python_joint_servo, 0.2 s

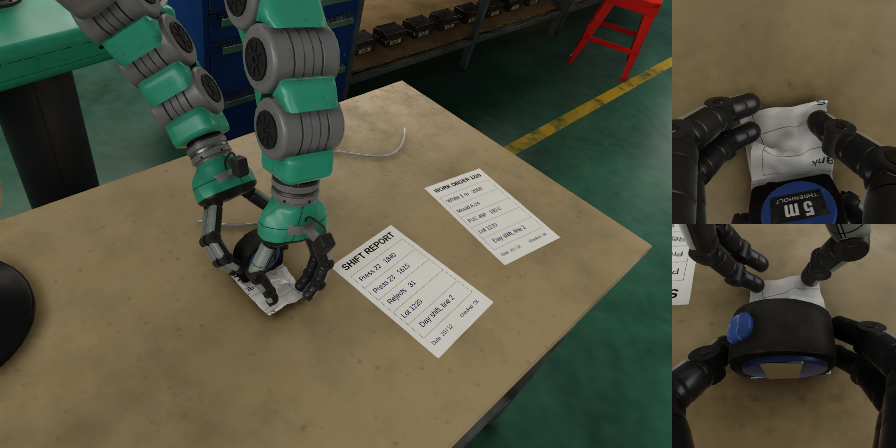R joints -43 14 28 28 33 -19 38, 741 -22 33, 78 -12 -61, -12 -99 5, 65, tips 0 -43 145, 12 39 146, -12 40 146. L joints -5 22 -8 10 13 19 85, 819 -32 28, 21 -17 -96, -32 -94 10, 33, tips 0 25 145, 12 -25 147, -12 -25 147. Camera 1099 -372 602, -39 60 -70, 74 66 14
right.servo_j([-0.748, 0.246, 0.480, 0.485, 0.581, -0.325, 0.671])
right.gripper.move(0.065)
right.move_thumb(0.000, -0.043, 0.145)
right.move_index(0.012, 0.039, 0.146)
right.move_middle(-0.012, 0.040, 0.146)
left.servo_j([-0.087, 0.389, -0.131, 0.180, 0.231, 0.331, 1.492])
left.gripper.move(0.033)
left.move_thumb(0.000, 0.025, 0.145)
left.move_index(0.012, -0.025, 0.147)
left.move_middle(-0.012, -0.025, 0.147)

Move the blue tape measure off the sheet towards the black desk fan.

right.servo_j([-0.750, 0.247, 0.479, 0.484, 0.582, -0.326, 0.671])
right.gripper.move(0.050)
right.move_thumb(0.000, -0.012, 0.138)
right.move_index(0.012, 0.014, 0.141)
right.move_middle(-0.012, 0.015, 0.141)
left.servo_j([-0.089, 0.389, -0.132, 0.181, 0.231, 0.329, 1.495])
left.move_thumb(0.000, 0.026, 0.145)
